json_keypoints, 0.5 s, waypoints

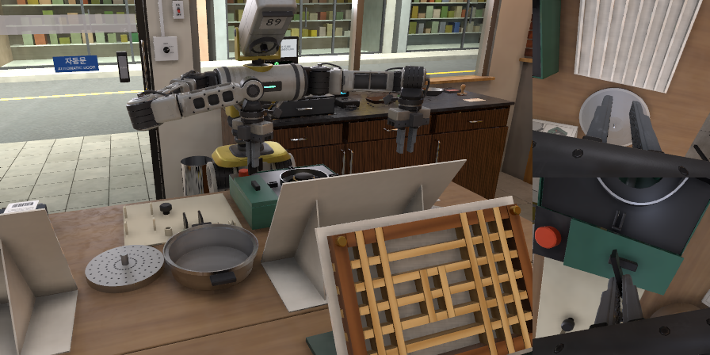R 356 -116 158, 0 0 -100, 85 53 0, 5. L 432 333 174, -1 0 -100, 1 100 0, 24. Base. Camera 1477 -443 564, -89 29 -36, 31 95 -1
{"right": {"points": [356.5, -116.8, 277.9, 345.5, -123.1, 157.9, 367.0, -109.8, 157.9]}, "left": {"points": [432.5, 333.1, 293.6, 432.1, 355.4, 173.7, 431.5, 311.6, 173.6]}, "base": [0.0, 0.0, 0.000]}

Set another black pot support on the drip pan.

{"right": {"points": [334.2, -51.3, 272.3, 322.0, -51.8, 152.3, 346.5, -49.5, 152.4]}, "left": {"points": [432.4, 333.1, 293.8, 432.1, 355.4, 173.9, 431.5, 311.6, 173.8]}}
